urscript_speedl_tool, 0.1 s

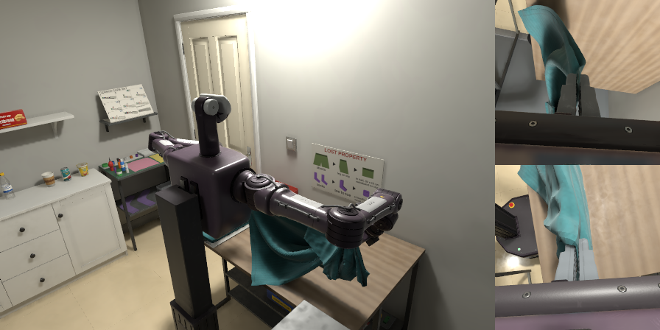R 351 784 1032, -34 81 47, 81 0 58, 3. L -67 782 1466, 46 81 -37, 62 1 78, 3. Base. Camera 1100, -3 39 92, 100 7 0

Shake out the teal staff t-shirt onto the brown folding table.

speedl(in_tool([0.001, -0.013, -0.005, 0.00, 0.00, 0.00]), a=5) # right
rq_move(255) # right
speedl(in_tool([-0.001, -0.013, -0.005, 0.00, 0.00, 0.00]), a=5) # left
rq_move(243) # left
set_base([-0.006, 0.000, 0.00])
